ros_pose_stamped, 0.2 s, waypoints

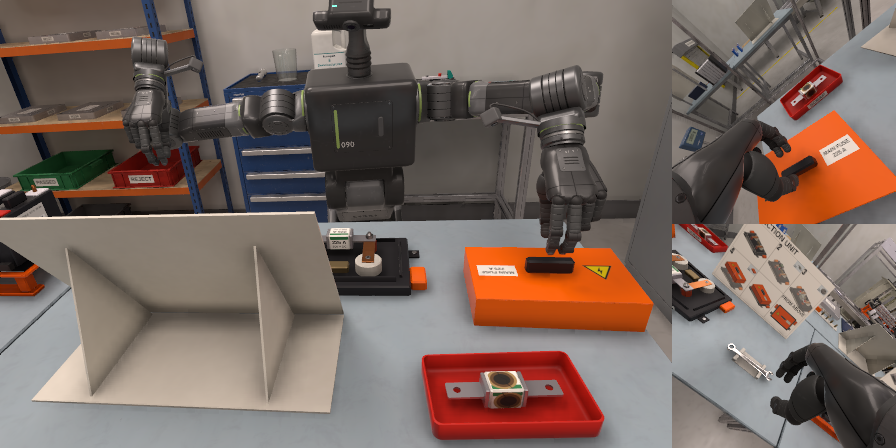R 342 -440 191, 0 0 -100, 100 1 0, 28, tips 15 25 124, 24 68 126, 6 69 126, -10 40 66, -21 39 59. L 655 271 114, 0 1 -100, -100 8 0, 34, tips 15 -23 125, 23 -71 126, 6 -71 125, -10 -40 66, -22 -39 59. Base. Camera 1242 -24 467, -89 -5 -46, -2 100 -8
right_pose: {position: {x: 0.3423, y: -0.4402, z: 0.1912}, orientation: {x: -0.704, y: -0.710, z: 0.000, w: 0.001}}
right_gripper: {position: 0.0281}
right_thumb: {thumb_x: 0.0149, thumb_y: 0.0253, thumb_z: 0.1242}
right_index: {index_x: 0.0241, index_y: 0.0683, index_z: 0.1259}
right_middle: {middle_x: 0.0064, middle_y: 0.0685, middle_z: 0.1255}
right_ring: {ring_x: -0.0097, ring_y: 0.0399, ring_z: 0.0657}
right_little: {little_x: -0.0214, little_y: 0.0391, little_z: 0.0593}
left_pose: {position: {x: 0.6548, y: 0.2708, z: 0.1144}, orientation: {x: -0.677, y: 0.736, z: 0.002, w: 0.003}}
left_gripper: {position: 0.0336}
left_thumb: {thumb_x: 0.0152, thumb_y: -0.0225, thumb_z: 0.1248}
left_index: {index_x: 0.0233, index_y: -0.0710, index_z: 0.1257}
left_middle: {middle_x: 0.0061, middle_y: -0.0712, middle_z: 0.1253}
left_ring: {ring_x: -0.0100, ring_y: -0.0401, ring_z: 0.0660}
left_little: {little_x: -0.0217, little_y: -0.0392, little_z: 0.0593}
base: {forward: 0.0000, left: 0.0000, turn_left: 0.000}

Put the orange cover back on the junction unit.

right_pose: {position: {x: 0.3422, y: -0.4404, z: 0.1912}, orientation: {x: -0.704, y: -0.710, z: 0.000, w: 0.000}}
right_thumb: {thumb_x: 0.0148, thumb_y: 0.0253, thumb_z: 0.1241}
right_index: {index_x: 0.0241, index_y: 0.0690, index_z: 0.1260}
right_middle: {middle_x: 0.0064, middle_y: 0.0684, middle_z: 0.1255}
right_ring: {ring_x: -0.0097, ring_y: 0.0398, ring_z: 0.0657}
right_little: {little_x: -0.0209, little_y: 0.0393, little_z: 0.0594}
left_pose: {position: {x: 0.6550, y: 0.2709, z: 0.0984}, orientation: {x: -0.664, y: 0.747, z: 0.000, w: -0.001}}
left_gripper: {position: 0.0271}
left_thumb: {thumb_x: 0.0152, thumb_y: -0.0275, thumb_z: 0.1248}
left_index: {index_x: 0.0233, index_y: -0.0670, index_z: 0.1257}
left_middle: {middle_x: 0.0061, middle_y: -0.0682, middle_z: 0.1253}
left_ring: {ring_x: -0.0101, ring_y: -0.0399, ring_z: 0.0658}
left_little: {little_x: -0.0211, little_y: -0.0384, little_z: 0.0594}
base: {forward: -0.0001, left: 0.0001, turn_left: 0.000}
